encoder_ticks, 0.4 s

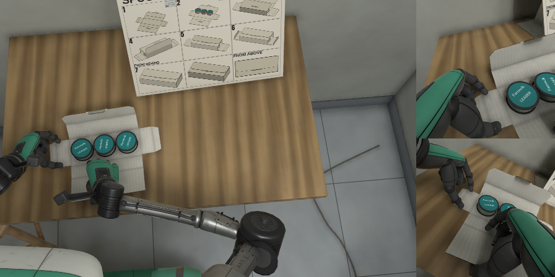R joints 44 35 -74 117 16 -67 82, 401 30 28, -7 31 -95, 100 8 -5, 47, tips 15 3 125, 15 86 126, 7 44 73, -9 40 65, -21 39 58. L joints 26 48 -46 107 28 -43 69, 503 129 14, 6 -47 -88, -99 -13 0, 38, tips 17 -9 124, 17 -79 126, 6 -45 63, -10 -43 56, -22 -42 51. Torso joints 240. Base. Camera 63 -249 1241, 35 -2 -94, -7 -100 0
2553,2445,1202,3380,2229,1285,2981,47,15,3,125,15,86,126,7,44,73,-9,40,65,-21,39,58,2345,2597,1529,3270,2362,1556,2827,38,17,-9,124,17,-79,126,6,-45,63,-10,-43,56,-22,-42,51,240,0,0,2048

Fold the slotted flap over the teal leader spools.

2612,2414,1228,3294,2455,1254,2896,45,15,7,125,15,88,126,7,44,74,-9,40,66,-21,39,59,2345,2591,1523,3258,2362,1557,2824,23,17,-37,120,18,-53,120,6,-45,63,-11,-44,55,-21,-41,51,239,0,0,2048
